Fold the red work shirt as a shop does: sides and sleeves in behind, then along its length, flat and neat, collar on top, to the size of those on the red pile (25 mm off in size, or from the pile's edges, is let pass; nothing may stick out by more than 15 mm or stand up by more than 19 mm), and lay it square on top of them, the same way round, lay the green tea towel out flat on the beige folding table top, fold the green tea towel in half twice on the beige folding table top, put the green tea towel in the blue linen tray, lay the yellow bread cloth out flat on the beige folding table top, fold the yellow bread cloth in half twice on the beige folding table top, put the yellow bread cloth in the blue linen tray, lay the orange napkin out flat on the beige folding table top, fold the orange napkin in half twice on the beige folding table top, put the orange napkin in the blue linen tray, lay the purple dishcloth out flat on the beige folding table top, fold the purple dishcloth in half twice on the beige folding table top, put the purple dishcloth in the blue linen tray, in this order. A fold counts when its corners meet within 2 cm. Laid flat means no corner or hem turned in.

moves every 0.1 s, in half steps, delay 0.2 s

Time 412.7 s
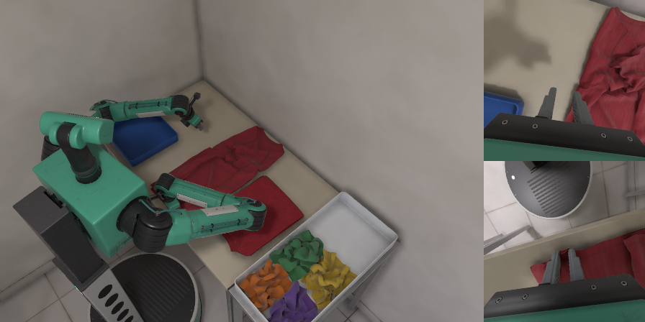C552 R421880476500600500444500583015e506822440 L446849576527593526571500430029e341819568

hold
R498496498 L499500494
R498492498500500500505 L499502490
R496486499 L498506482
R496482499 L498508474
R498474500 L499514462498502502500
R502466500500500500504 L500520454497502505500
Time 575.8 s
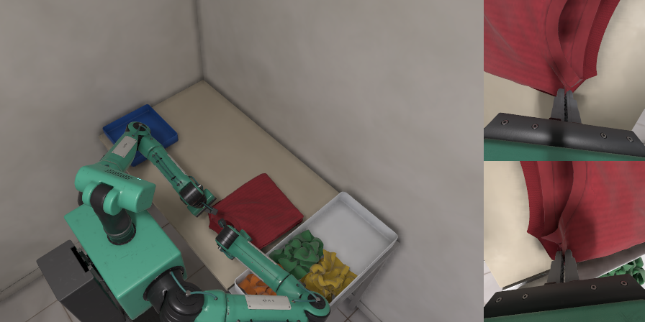C552 R500867426529593524571462560004e550810347 L464867472529593524429538440002e386811527

R493494493512500486500e499504506 L493494495512500486500
R491498491510500486500 L491498495510500486500
R491500491509500489500 L491502495509500489500
R493500493507500493500 L491502495507500493500
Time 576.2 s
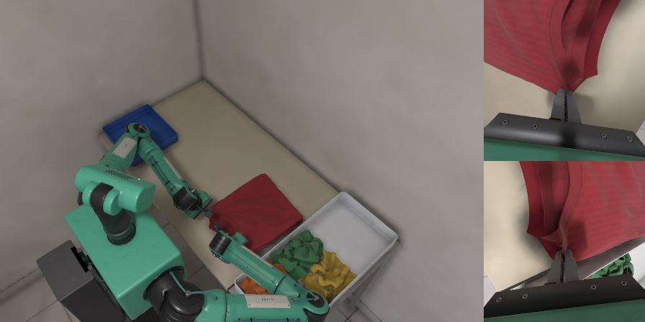C552 R499866425537587532567451556004e549811349 L462866471537587532433549444002e385813527

R495500495503500495500 L495500495505500495500
hold
hold
R498500498
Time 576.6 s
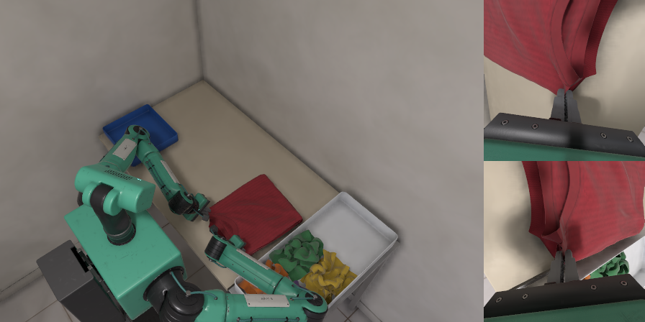C552 R498867424540585534565447555004e549813349 L461867471540585535435553445002e384814526

hold
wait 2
R500498498502500500514 L498498500500500500516
hold
hold
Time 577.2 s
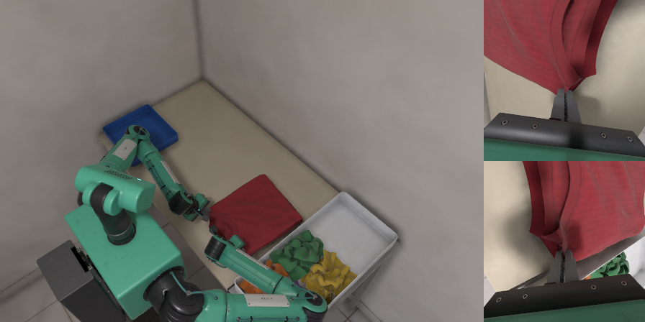C552 R498867424540585534565447555008e549813349 L461867471540585535435553445007e385814526

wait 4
R496498499 L497500496
R495500497 L497500494
R493500493 L493498493
R491498491 L490498489
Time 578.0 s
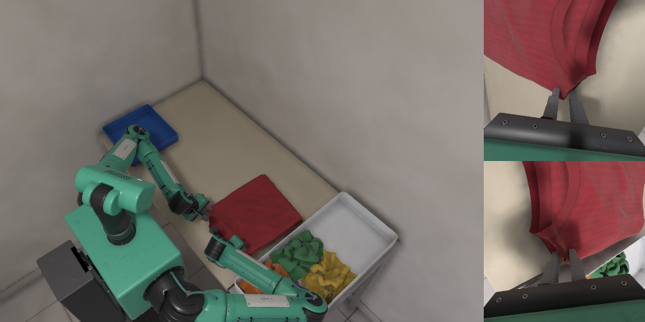C552 R498867424540585535565447554018e549813349 L461867471540585535435553445018e384814526

R486498490 L486498488
R484496488 L486498488
R484494488496500503500 L484494488498500502500
R484492488495502505500 L484492486495500505500
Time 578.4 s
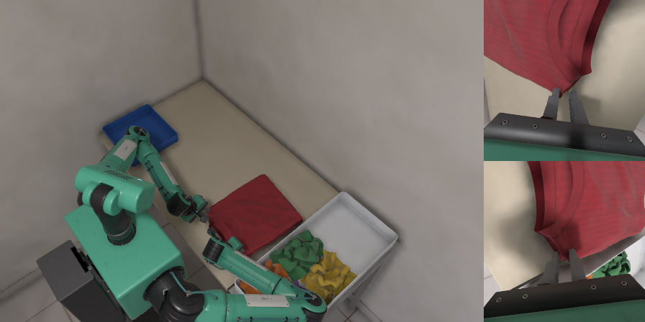C552 R495867422540585535565447554018e548814349 L459867469540585535435553445018e384816526

R486488488493502507500 L485488490493500509500
R490484485491500511500 L483484496491500511500
R496474486488500516500 L482476500488500516500e490466514
R500468486484500518505 L481472507484500518504
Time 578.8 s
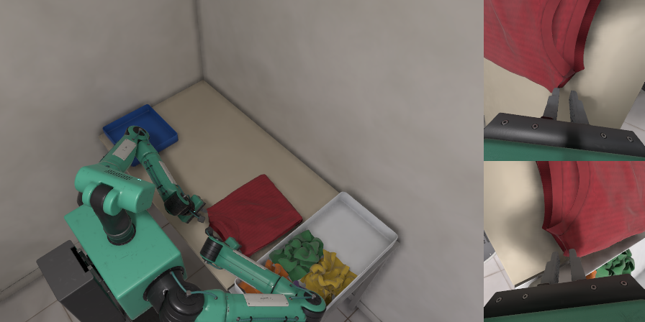C552 R493865420536588530568453557018e548814349 L456865467535588531433547443018e384814526

R508462487481500521500 L480466517481500523500
R520460485479500523500 L479466525479500523500
R533456487483500523500 L481466535483500521500
R546458486485500520500 L480470543484500518500
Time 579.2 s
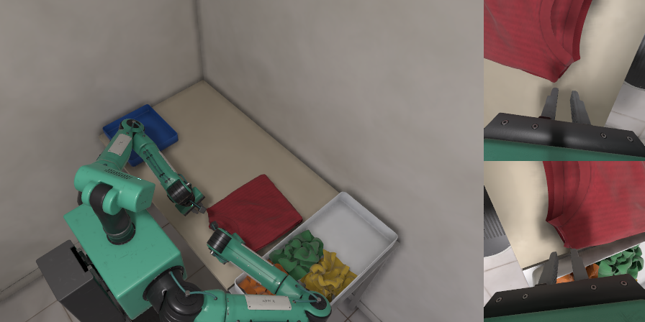C552 R495857417522596518573471562023e551806345 L452858470521596518427528438022e379805530

R558464484488500516500 L480474549486500516500
R570466482490500514504 L482478557488500514505
R576468482489500512500 L482484561489500512500
R580470481489500512500 L482486563491500511503
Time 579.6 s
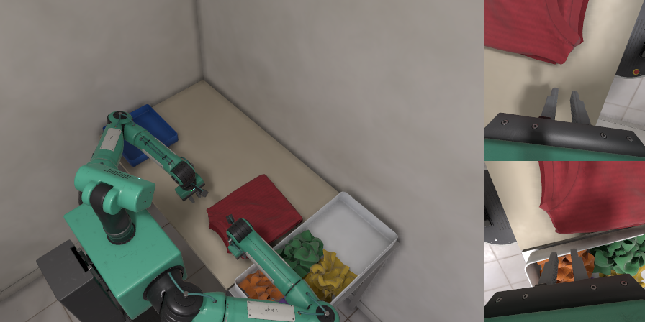C552 R507850414510599509576487564027e554797333 L448853481510599508424513436026e368797532

R573472484489500510500 L485488556491500511500
R561476488491500509503 L488490546493500509500
R543484490 L490492532495500507500
R527488492496500503500 L493494519
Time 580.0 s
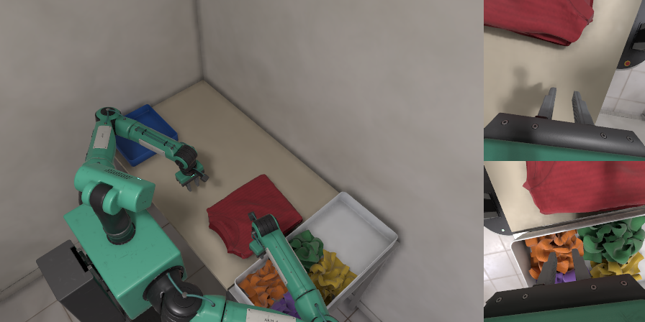C552 R520844411503600502577496564030e554792324 L445851492503600502424503435029e361793532

R512494496 L495496507500500502500
R502498500500500500500 L498498502500500500504
R498500498 L500498498500500500500
hold
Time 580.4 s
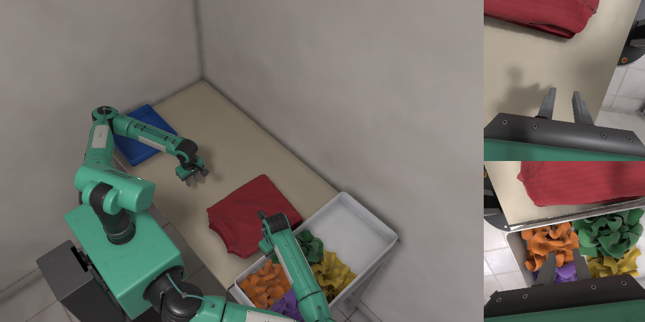C552 R526843411500600500577500564030e554790322 L444850496500600500424500436029e358792531

L500498498500500500497
hold
hold
hold
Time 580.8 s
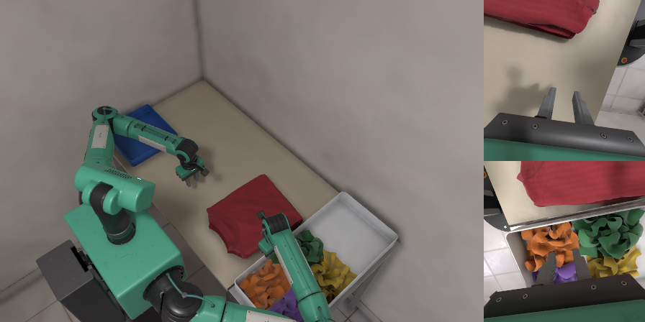C552 R526843410500600501577499564030e554790321 L444850496500600500424500436030e358792531

L503492495
L513484492
L527470490
L541458488
L554446483
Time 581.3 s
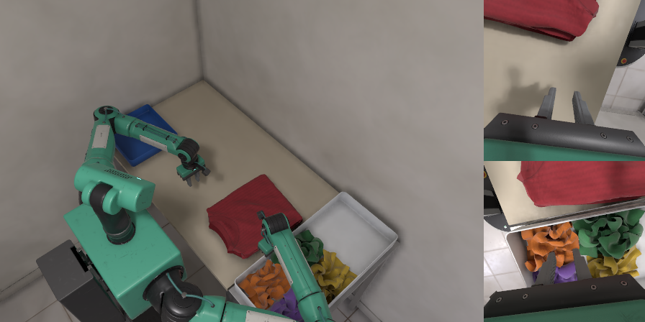C552 R526843410500600501577499564030e554790321 L446848495500600500424500435030e360792532

L564440479e584480507
L570438478
L574442478
L574450478
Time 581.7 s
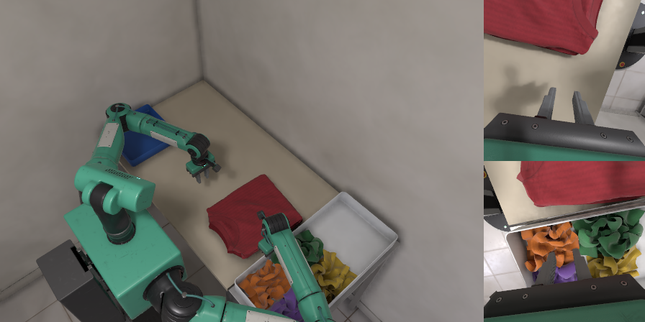C552 R526843410500600501577499564030e554790321 L460835491500600500424500435030e378788534

L576452478
L570460480
L560468482
L541480488
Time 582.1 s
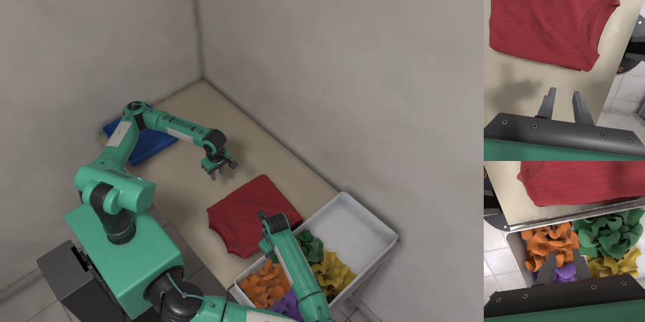C552 R526843410500600500577499564030e554790321 L474826487500600500424500436030e392785532

L523486493
L508492497
hold
hold
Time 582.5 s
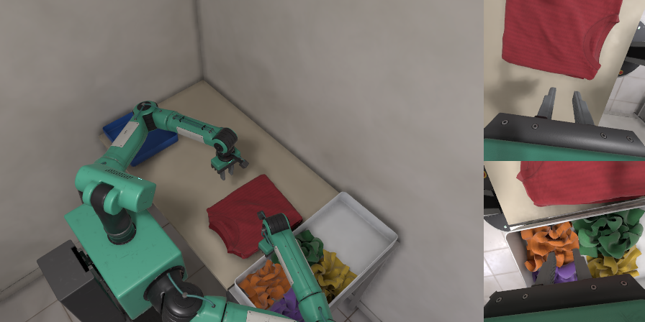C552 R526843410500600501577499564030e554790321 L483823485500600500424500436030e402783530

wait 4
L496500501
hold
hold
hold
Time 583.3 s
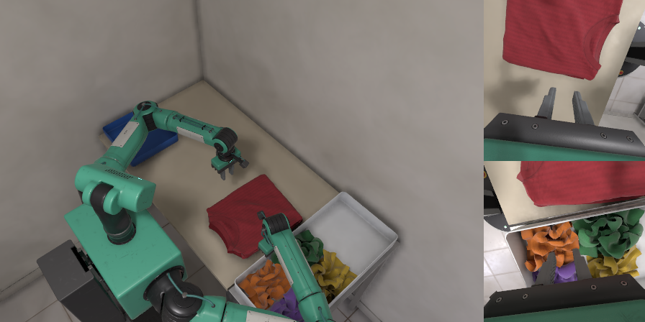C552 R526843410500600501577499564030e554790321 L482823485500600500424500436030e402783530

L513498492
L532498486
L553498477
L563498473
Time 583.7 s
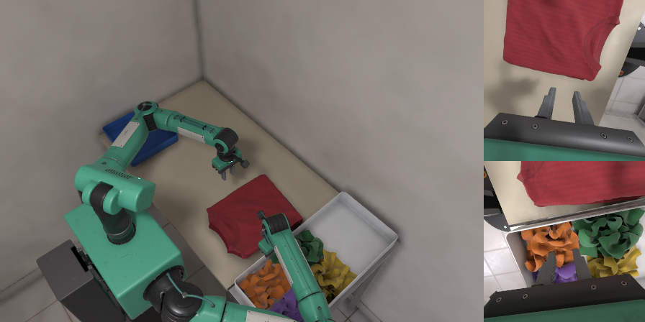C552 R526843410500600501577499564030e554790321 L484823485500600500424500436030e403783530

L555498474
L540498480e544492482
Re501498504 L519498489
hold
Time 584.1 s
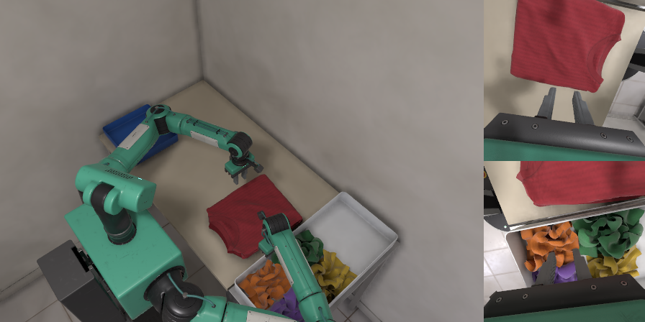C552 R526843410500600501577499564030e554790321 L496823480500600500424500435030e416783526

hold
hold
R500500500500498500500
R504500497500492500500
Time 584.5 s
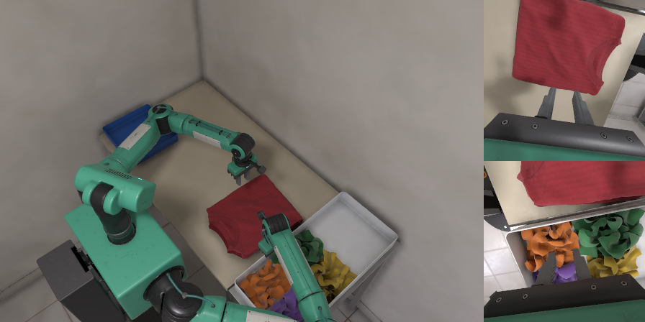C552 R526843410500600501577499564030e554790321 L498823479500600500424500435030e418782525

R507502495500486500500
R511504494500480500500
R515506492500474500500
R517508492500468500500
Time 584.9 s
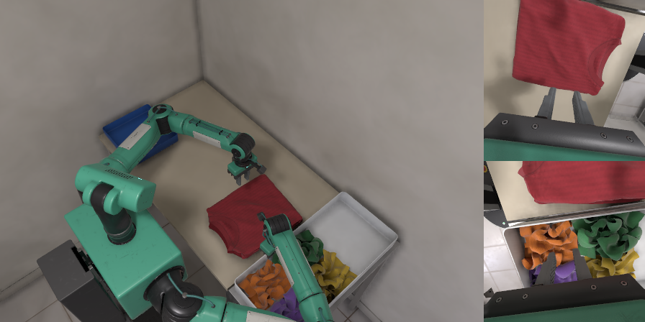C552 R528844410500600501570500571030e553790320 L498823479500600500424500436030e418782525

R517508492500466500500
R517508492500466500500
R519508491500468500500
R519508489500468498504
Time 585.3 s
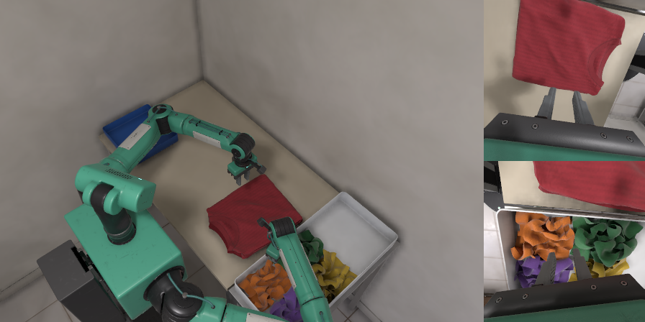C552 R531845408500600501554500584030e553790318 L498823479500600500424500436030e418782525

R519508489500466498500
R519508491500466500497
R519508491500466500500
R517508492500468500500
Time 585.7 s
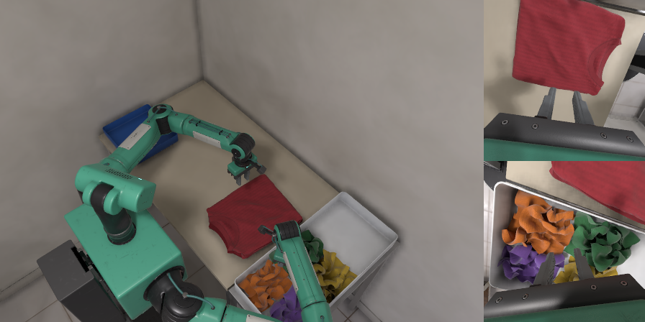C552 R536847406500600500532500595034e552789315 L498823479500600500424500435030e418782525

R517510492500468500508
R515512494500466500500
R513514494500466500500
R513518494500468500500
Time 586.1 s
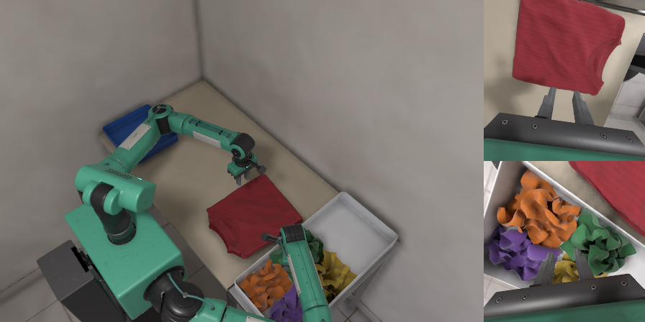C552 R540850404499600500505500600032e551790312 L498823479500600500424500436030e418782525

R511520494500468500500
R510522497500466498500e502500500
R510524497502466498500
R510524499500468500500
